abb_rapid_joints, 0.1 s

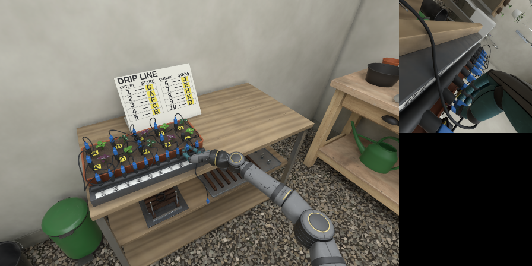R joints 32 88 91 52 -14 26 -162, 770 93 928, 99 13 -9, -13 99 -1, 6, tips 9 30 104, 17 49 105, 3 50 104. Torso joints 415. Base. Camera 152 310 1544, 71 -31 -63, -40 -92 0
MoveAbsJ [32.3,88.0,91.1,52.2,-14.3,25.6,-162.3], vmax, fine, tool0;
g_MoveTo 6.5;
Set_thumb [9.0,30.1,103.6];
Set_index [17.3,48.7,105.0];
Set_middle [3.3,49.6,104.3];
Set_torso [415.5];
Set_base [0.0,0.0,0.0];

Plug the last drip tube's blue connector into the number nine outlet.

MoveAbsJ [32.1,88.6,90.8,51.7,-14.4,25.8,-162.6], vmax, fine, tool0;
g_MoveTo 0.0;
Set_thumb [16.9,60.0,87.7];
Set_index [16.3,29.3,95.9];
Set_middle [4.3,39.6,100.3];
Set_base [-0.1,0.0,0.0];
